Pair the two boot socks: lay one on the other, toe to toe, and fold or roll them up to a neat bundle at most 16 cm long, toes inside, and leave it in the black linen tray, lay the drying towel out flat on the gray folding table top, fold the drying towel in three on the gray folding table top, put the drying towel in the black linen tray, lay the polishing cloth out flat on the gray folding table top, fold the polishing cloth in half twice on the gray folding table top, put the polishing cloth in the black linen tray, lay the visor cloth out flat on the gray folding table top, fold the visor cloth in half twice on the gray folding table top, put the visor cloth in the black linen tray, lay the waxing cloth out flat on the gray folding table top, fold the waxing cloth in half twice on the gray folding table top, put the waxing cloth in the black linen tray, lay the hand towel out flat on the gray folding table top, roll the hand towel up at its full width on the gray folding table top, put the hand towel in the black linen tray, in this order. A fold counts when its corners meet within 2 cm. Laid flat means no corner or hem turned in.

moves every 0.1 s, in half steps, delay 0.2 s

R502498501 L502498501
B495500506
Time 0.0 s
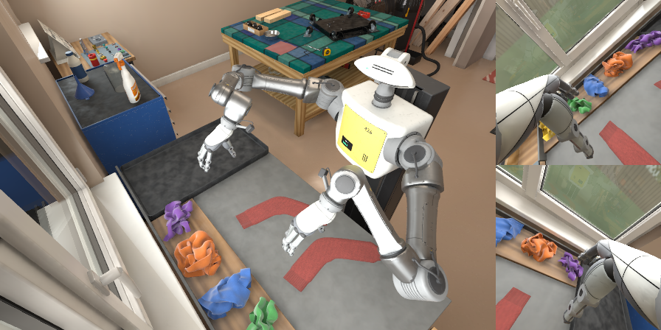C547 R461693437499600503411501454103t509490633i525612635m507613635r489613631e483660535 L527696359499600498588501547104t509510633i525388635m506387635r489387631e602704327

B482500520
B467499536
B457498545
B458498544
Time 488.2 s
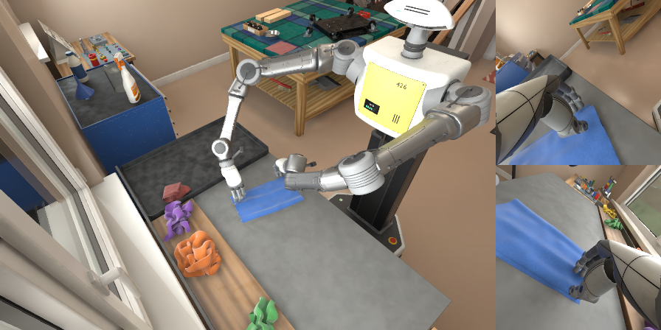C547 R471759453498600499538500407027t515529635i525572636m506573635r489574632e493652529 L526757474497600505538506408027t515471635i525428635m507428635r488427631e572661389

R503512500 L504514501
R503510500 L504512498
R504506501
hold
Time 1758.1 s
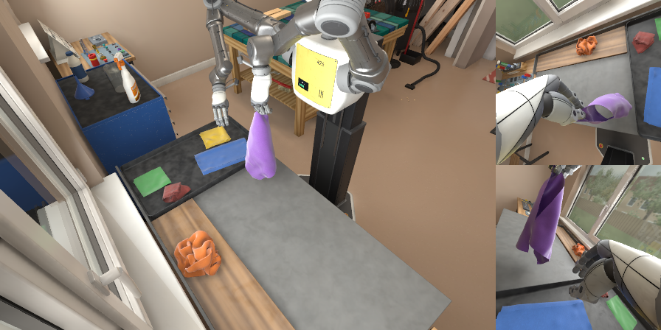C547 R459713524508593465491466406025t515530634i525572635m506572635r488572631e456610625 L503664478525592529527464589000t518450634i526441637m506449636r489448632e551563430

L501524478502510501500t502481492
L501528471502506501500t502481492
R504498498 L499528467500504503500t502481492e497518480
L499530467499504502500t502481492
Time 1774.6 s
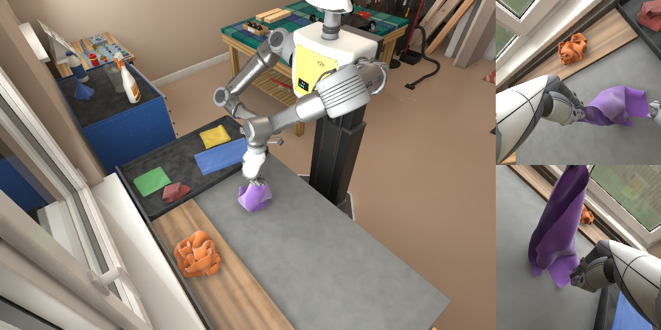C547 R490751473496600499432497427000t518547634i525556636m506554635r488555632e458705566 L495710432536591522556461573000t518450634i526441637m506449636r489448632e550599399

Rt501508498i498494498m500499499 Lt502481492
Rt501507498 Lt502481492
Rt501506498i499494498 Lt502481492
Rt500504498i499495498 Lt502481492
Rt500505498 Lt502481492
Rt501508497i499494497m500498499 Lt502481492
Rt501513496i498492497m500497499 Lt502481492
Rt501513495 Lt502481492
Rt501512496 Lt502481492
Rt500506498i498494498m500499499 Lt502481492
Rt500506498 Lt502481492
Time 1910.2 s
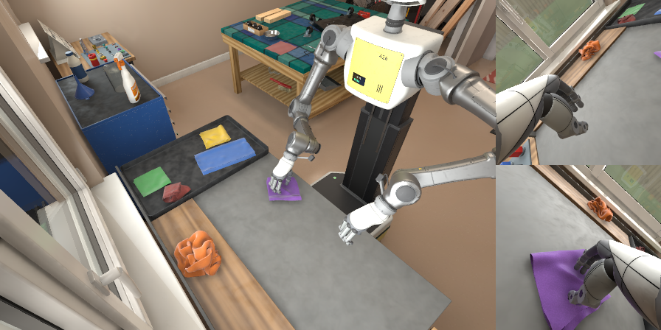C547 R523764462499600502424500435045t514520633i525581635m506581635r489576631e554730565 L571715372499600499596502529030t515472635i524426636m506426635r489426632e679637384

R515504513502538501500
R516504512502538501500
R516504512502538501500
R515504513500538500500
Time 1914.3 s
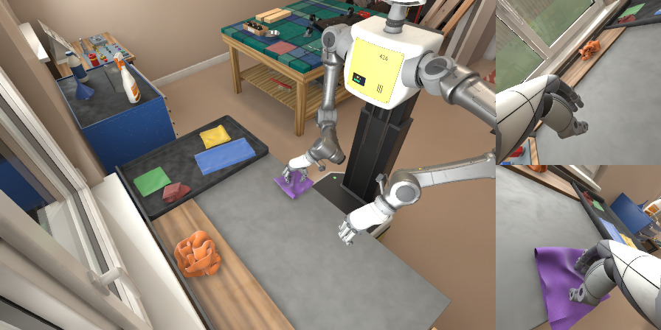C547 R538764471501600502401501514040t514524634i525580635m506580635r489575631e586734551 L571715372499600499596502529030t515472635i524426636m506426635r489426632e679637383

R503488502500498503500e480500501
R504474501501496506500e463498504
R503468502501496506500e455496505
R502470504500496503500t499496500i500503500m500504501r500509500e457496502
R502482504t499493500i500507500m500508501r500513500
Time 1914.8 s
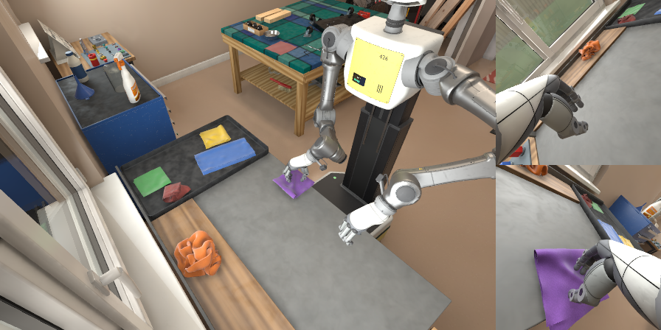C547 R539762471499600503401498513041t514522634i525580635m506579635r489574631e582734551 L571715372499600499596502529030t515472635i524426636m506426635r489426632e679637384

Rt498490500i500509500m500510500r500513500
R502498501500500500500t499493500m500507500r500508500
hold
hold
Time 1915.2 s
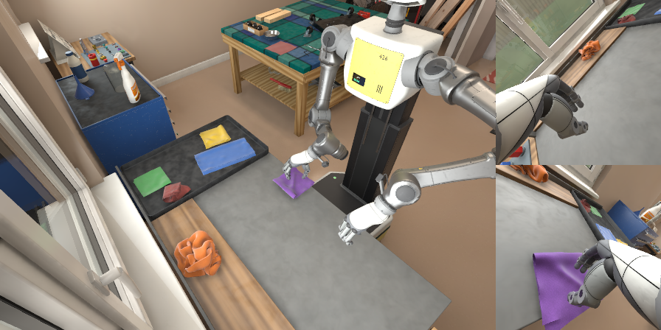C547 R539758471497600503401497511054t513516634i525586635m506586636r489586631e577734552 L571715372499600499596502529030t515472635i524426636m506426635r489426632e679637384

R502496504499496504500t501503500i500497500m500496500r500497500
R507492507499490512500t501509499i500496500m500498499
R515488510498486516500t500503500i500499500m500499500r500499500
R519488511498482520500t500502500i500499500m500499500r500499500
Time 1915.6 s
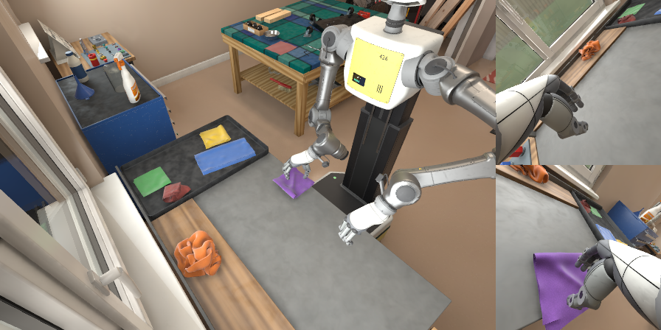C547 R539758471496600503401496510059t512513634i525589635m506589635r489589631e577734552 L571715372499600499596502529030t515472635i524426636m506426635r489426632e679637384

R521490512498480523500t500498500
R520492514498478523500t500499500
R520494514498478523500e477500540
R520496514498478523500
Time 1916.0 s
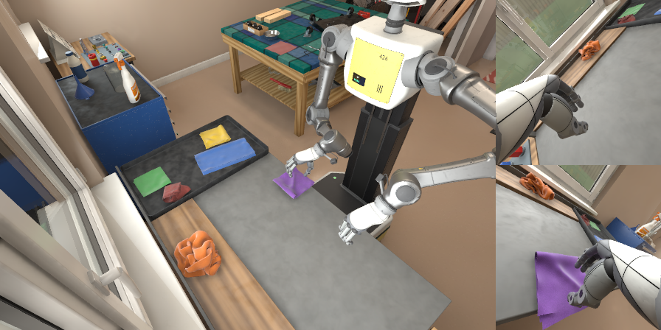C547 R542756473481598500402481498053t513517634i525586635m506587635r489587631e575735559 L571715372499600499596502529030t515472635i524426636m506426635r489426632e679637384

R518498513498480523500
R518500513498480520500
R518500515497480522500
R522502518493480524500
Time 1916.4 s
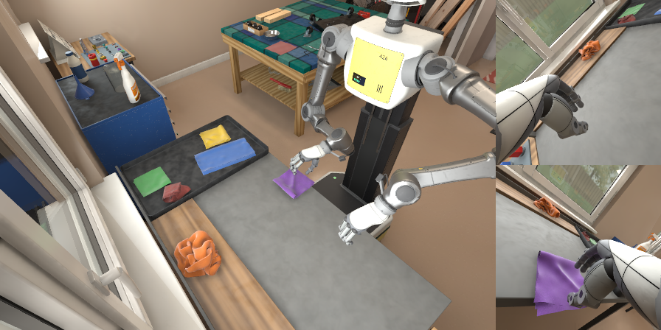C547 R545755475465593495408464483053t513516634i525586635m506586635r489587631e571735568 L571715372499600499596502529030t515472635i524426636m506426635r489426632e679637383

R522508518491482523500
R522512518489482522500e476494537
R522514518489482522500
R521516519488482524500
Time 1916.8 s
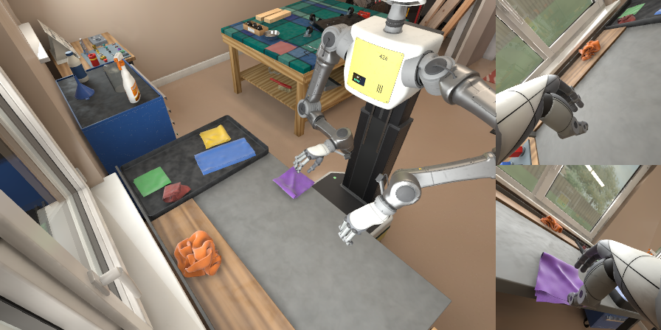C547 R549755478451586485419448473053t513516634i525586635m506586635r489587631e567734577 L571715372499600499596502529030t515472635i524426636m506426635r489426632e679637383

R519518518488482524500
R516520516489482522500
R512522514489482522500
R509524511489482522500e471490506
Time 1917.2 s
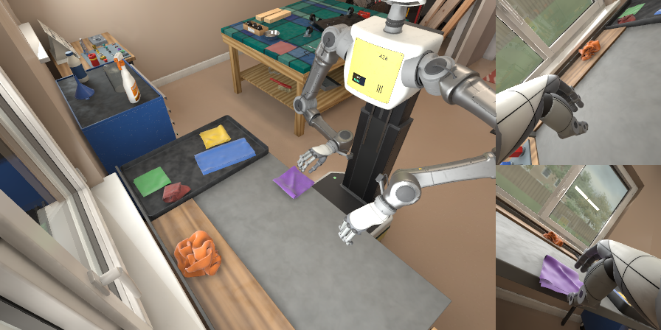C547 R553758481439574471433433468053t513516634i525586635m506586635r489587631e562733584 L571715372499600499596502529030t515472635i524426636m506426635r489426632e679637383

R506534509489486522500
R503542507489490519500
R499540504488492516500
R497532500490492515500
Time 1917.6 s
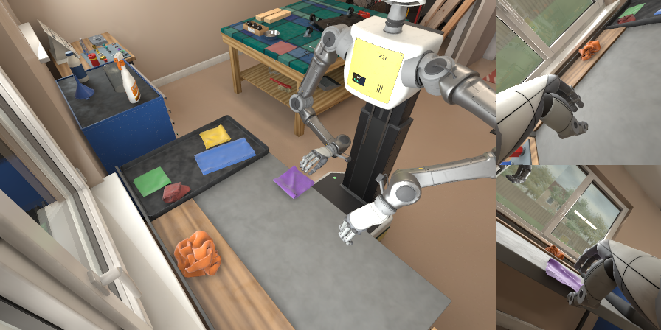C547 R555763482432561458449421466053t513516634i525586635m506586635r489587631e558731586 L571715372499600499596502529030t515472635i524426636m506426635r489426632e679637383

R491520496
R486510492
R489504495
R496500499
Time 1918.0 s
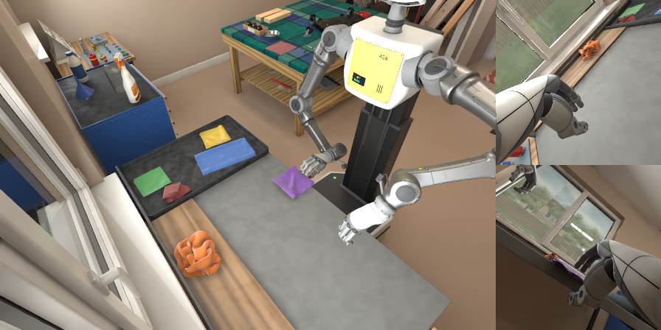C547 R554770482429550451460413470053t513516634i525586635m506586635r489587631e557731583 L571715372499600499596502529030t515472635i524426636m506426635r489426632e679637384

hold
hold
hold
hold
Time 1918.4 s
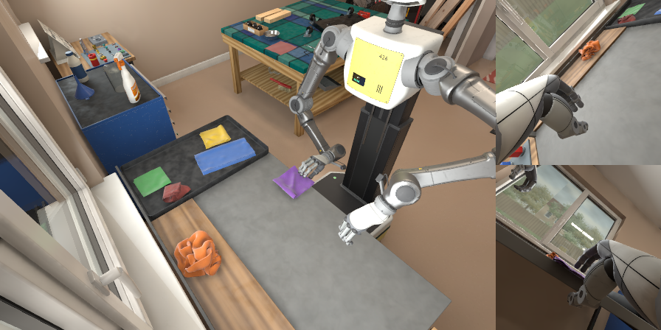C547 R552770481429551451459414470053t513516634i525586635m506586635r489587631e557731583 L571715372499600499596502529030t515472635i524426636m506426635r489426632e679637384

hold
R499500502
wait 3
R507490505t499496500i500503500m500503500r500503500
R510480507502500497500t499493500i500507500m500507500r500507500
R511468505506500492500t499491500i500508500m500508500r500508500
R507460500509500487500i500506500e486492512
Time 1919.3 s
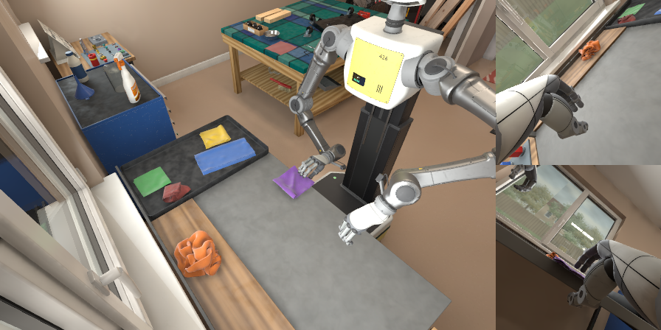C547 R552770481429551451459414470054t513516634i525586635m506587635r489587631e557731583 L571715372499600499596502529030t515472635i524426636m506426635r489426632e679637384

R505454493511500481500
R501454488516500477500
R499456487517500475500
R498460486517500475500
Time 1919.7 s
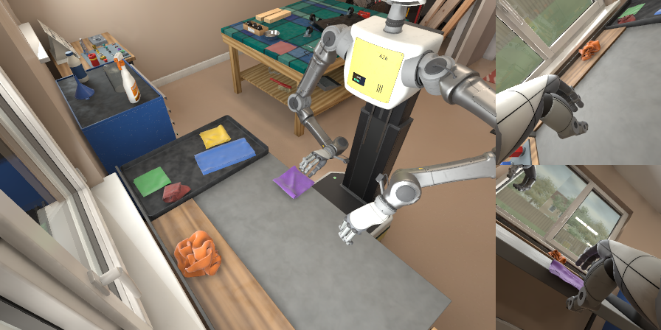C547 R554763480435561455451420464070t512507634i525594635m506594635r489595631e555730586 L571715372499600499596502529030t515472635i524426636m506426635r489426632e679637383

R494468484517500475500
R491474479517500475500e493500478
R486478475517500475500
R482478473518500474500
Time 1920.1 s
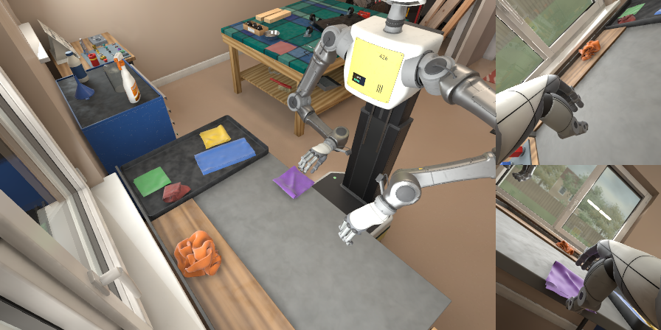C547 R554756477447577465438437454071t511507634i525595635m506594635r489595631e555730586 L571715372499600499596502529030t515472635i524426636m506426635r489426632e679637383

R479480471518500474500
R479486468517500475500e487498452
R476490468517500475500
R473492469517500475500
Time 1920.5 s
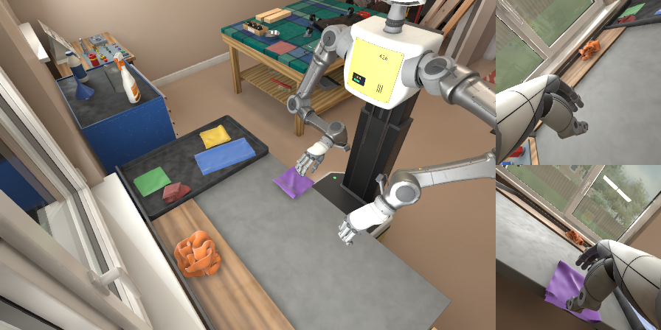C547 R551752472464590476428457446071t511507634i525595635m506594635r489595631e554730579 L571715372499600499596502529030t515472635i524426636m506426635r489426632e679637383

R471496468516500477500
R468500465514502480500
R465506463513502482500e477484449
R467512464513500482500
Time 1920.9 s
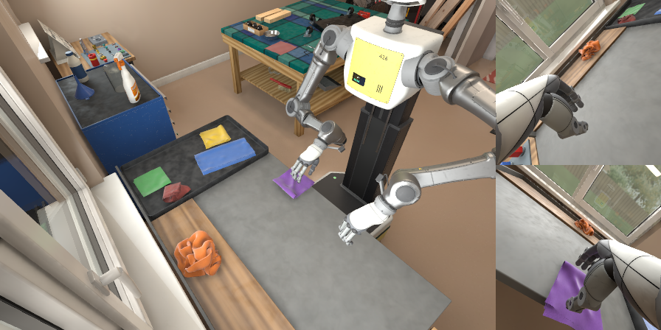C547 R547752465481597489422478442071t511507634i525595635m506594635r489595631e551729569 L571715372499600499596502529030t515472635i524426636m506426635r489426632e679637384

R472518473512500484500
R482520485509500487500
R491522496505500493500
R497522500
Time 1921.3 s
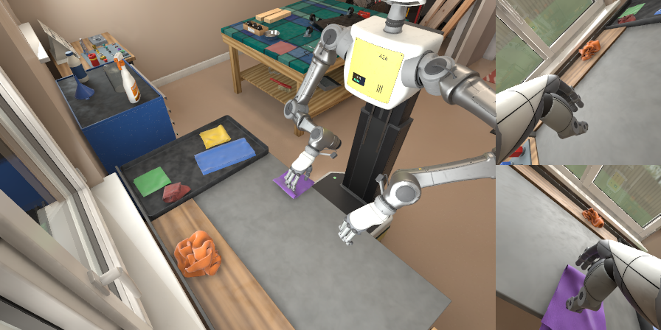C547 R541755458494600499420495441071t511507634i525595635m506594635r489595631e547726559 L570715371499600499596502529030t515472635i524426636m506426635r489426632e679637384

R500514503
hold
hold
R500504503
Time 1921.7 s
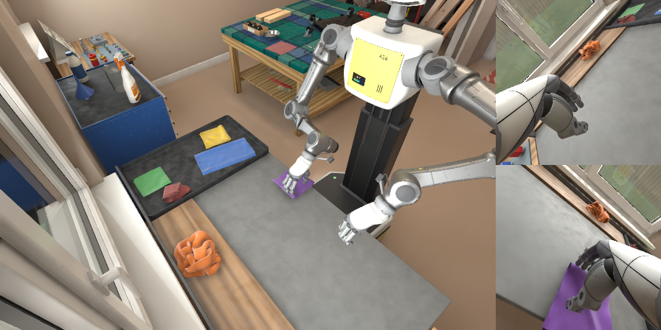C547 R540759457497600501420498441071t511507634i525595635m506594635r489595631e548726559 L571715372499600499596502529030t515472635i524426636m506426635r489426632e679637384

R502508504
R505510506
R507510507
R507508507
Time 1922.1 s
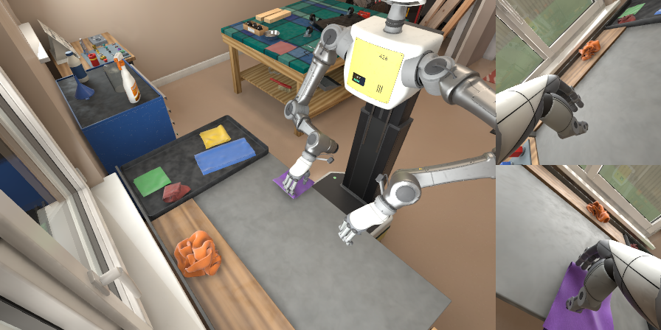C547 R540760457497600501420498441071t511507634i525595635m506594635r489595631e548726559 L571715372499600499596502529030t515472635i524426636m506426635r489426632e679637384

R504508505
R502508504
R500506503
R500502503
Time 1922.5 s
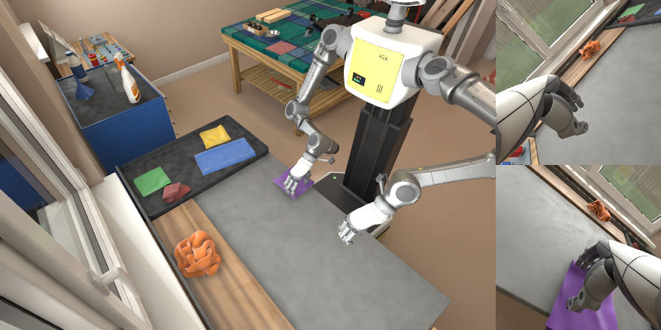C547 R541762458497600501420498441071t511507634i525595635m506594635r489595631e549727560 L571715372499600499596502529030t515472635i524426636m506426635r489426632e679637384

hold
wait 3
R500500503
R500502503
hold
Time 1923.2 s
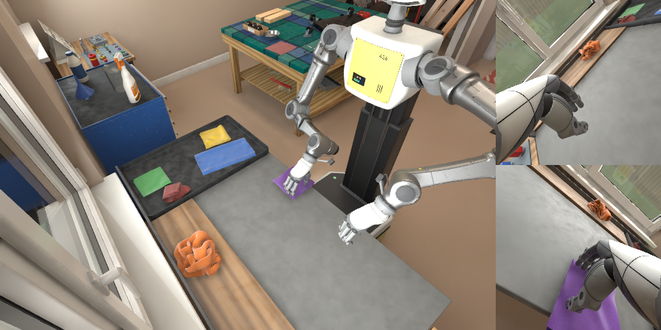C547 R541763458497600501420498441071t511507634i525595635m506594635r489595631e549727560 L571715372499600499596502529030t515472635i524426636m506426635r489426632e679637384

R502502501
hold
R500502503
hold
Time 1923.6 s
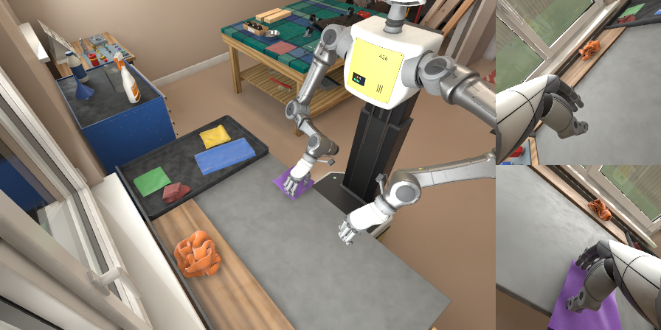C547 R541764458497600501420498441071t511507634i525595635m506595635r489595631e550727561 L571715372499600499596502529030t515472635i524426636m506426635r489426632e679637384

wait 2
R502502504t500498500i500502500m500503500r500503500
R504502505t499494500i500507500m500507500r500506500
R507500507t499491500i500509500m500510500r500507500
R509500509t498490500i500508500m500509500
R507502507t499493499i500502500m500503500
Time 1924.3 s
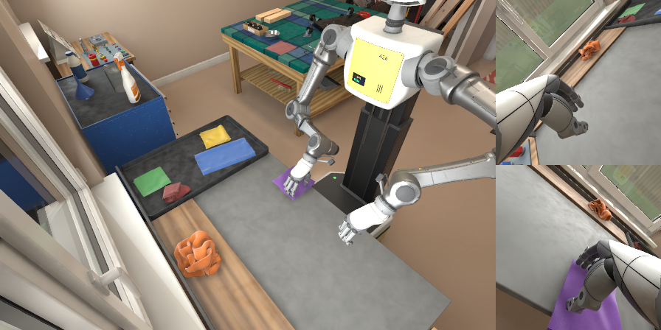C547 R541764458497600501420498441078t511505634i525599635m506599635r489599632e550727561 L571715372499600499596502529030t515472635i524426636m506426635r489426632e679637384

Rt499496499i500499500m500498500
Rt500505501i500495501m500498500r500498500
Rt501519501i499490501m500494500r500496500
Rt501526501i499487501m500493500r500496500
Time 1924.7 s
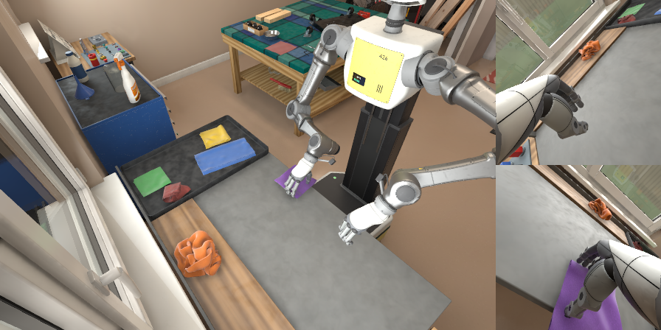C547 R542764459497600501420498441090t510496633i525603635m506603635r489602632e550728561 L571715372499600499596502529030t515472635i524426636m506426635r489426632e679637384

Rt501522500r500497500
Rt500512500m500495500r500495500
Rt499505499i500496499m500495500r500492500
Rt499502499m500495500r500490500
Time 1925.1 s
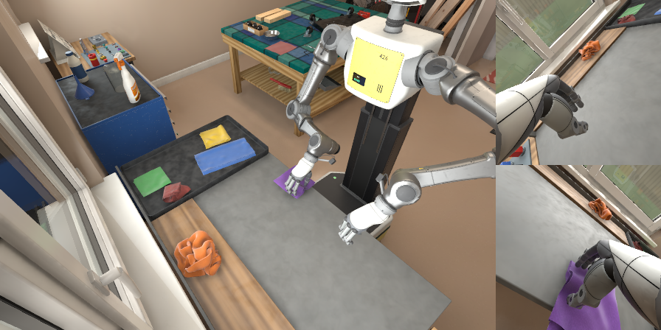C547 R543764459497600501420499441062t513515635i524591636m506597635r489598631e550728561 L571715372498600499596502529030t515472635i524426636m506426635r489426632e679637384

Rt499501499m500496500r500492500
Rt500502500i501497500m500495500r500493500
Rt500502500
Rr500497500
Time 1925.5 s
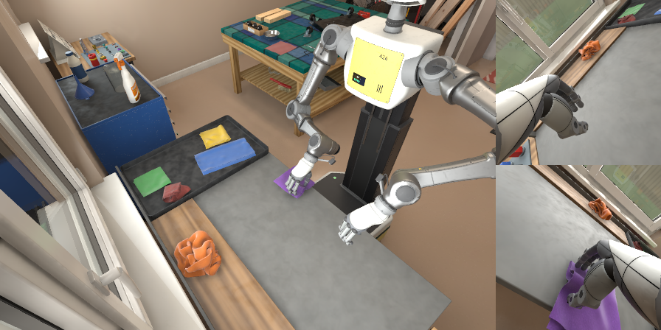C547 R543764459497600501420499441059t513515634i524588635m506592635r489587631e550728561 L571715372499600499596502529030t515472635i524426636m506426635r489426632e679637383

R500502503500500500500m500498500r500497500
R500498503t500501500
R500490503m500498500
R500480503499500502500r500499500
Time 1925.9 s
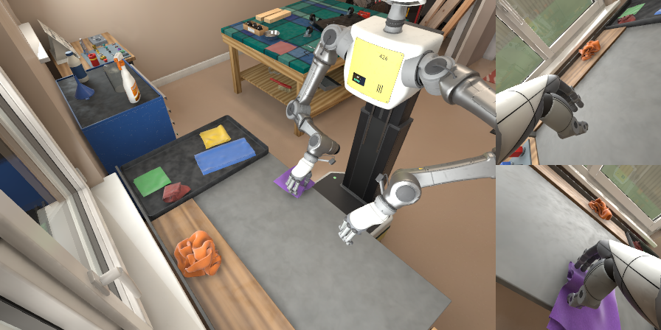C547 R543764459498600502420499441055t513515634i525586636m506588635r489583632e550728561 L571715372499600499596502529030t515472635i524426636m506426635r489426632e679637384

R499474504t500501500i500499500r500499500
R502474504499500502500t500497500i500503500m500502500r500507500
R500476503499500502500t499494500i500507500m500505500r500511500
R500480503499500502500t498491500i500510500m500509500r500514500
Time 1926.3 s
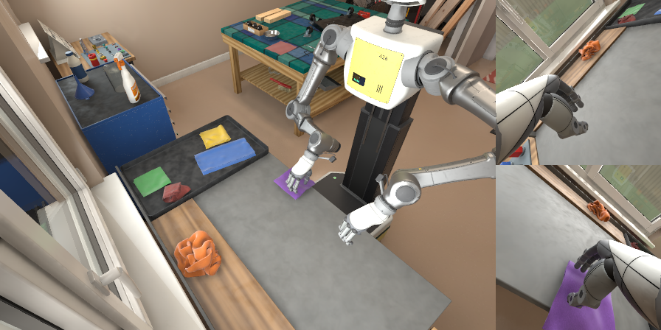C547 R543760459497600501420498441054t513516634i525585636m506587635r489581632e550728561 L571715372499600499596502529030t515472635i524426636m506426635r489426632e679637384

Rt498489500i500511500m500510500r500512500
Rt498489500i500510500m500511500r500511500
R500498503m500507500
hold
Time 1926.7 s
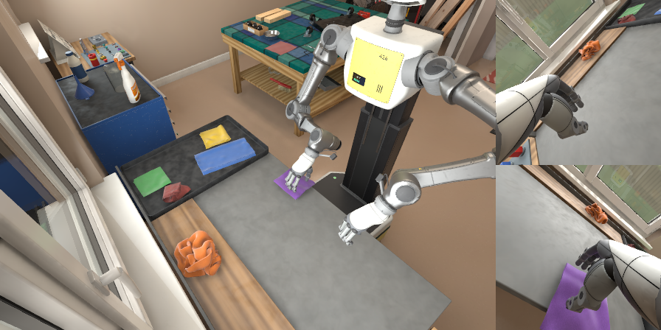C547 R543757459496600501420497441075t511505634i525597636m507597635r489597632e550727561 L571715372499600499596502529030t515472635i524426636m506426635r489426632e679637384

R502496504498500503500t501503500i500498500m500496500r500497500
R506492512495500507500t501507500i500494500m500492500r500493500
R513486524490500510500t502510500i500490500m500489500r500490500
R519482535486500517500t502510500i500490500m500489500r500489500e504506542
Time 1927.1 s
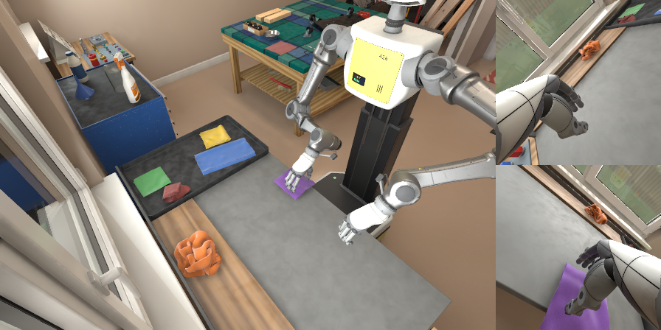C547 R543757460495600500420495441082t511502634i525600636m507600635r489601632e550727561 L571715372499600499596502529030t515472635i524426636m506426635r489426632e679637384

R523482543484500523500t502510500i500490500m500495500r500490500
R526484543483500525500t500503500i500496500m500495500r500496500
R526490540483500525500t500503500i500496500r500497500
R525498537483500525500m500498500
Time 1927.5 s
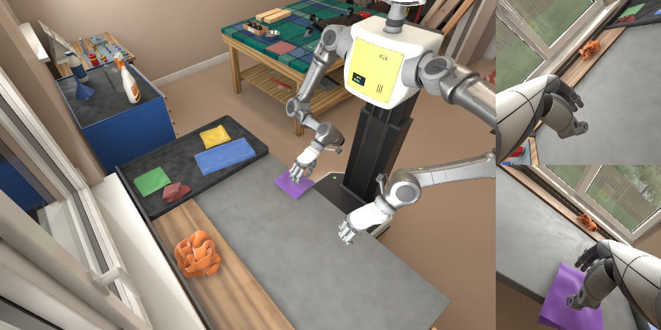C547 R546753466481598489421479442058t513514634i525588636m506589636r489588632e551729569 L571715372499600499596502529030t515472635i524426636m506426635r489426632e679637384

R525502534483500525500t501511499i499493499m500497499e509504543
R525508534482500526500t500501500i500500499m500499500
R525514537482500526500i500501500
R525518534482500526500t499496500
